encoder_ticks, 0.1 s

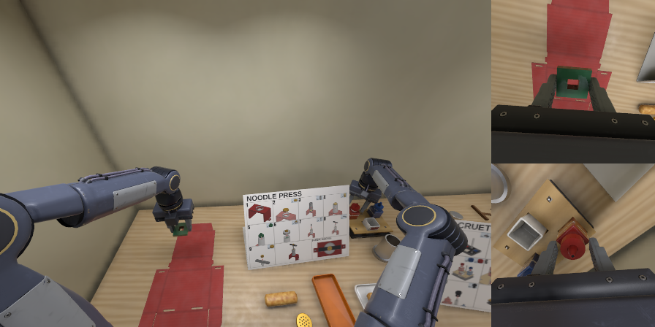R joints 37 56 28 41 -42 81 -161, 582 -510 108, -1 1 -100, 58 81 0, 47. L joints -6 17 0 106 -23 61 23, 421 219 199, 0 0 -100, 9 -100 0, 47. Torso joints 595. Base. Camera 61 -2 744, 80 -1 -60, -1 -100 0
2463,2689,2365,2510,1572,2968,216,47,1978,2241,2043,3254,1790,2742,2304,47,595,0,0,2048

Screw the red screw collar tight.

2463,2692,2364,2505,1572,2970,215,7,1978,2241,2043,3254,1790,2743,2304,38,595,0,0,2048
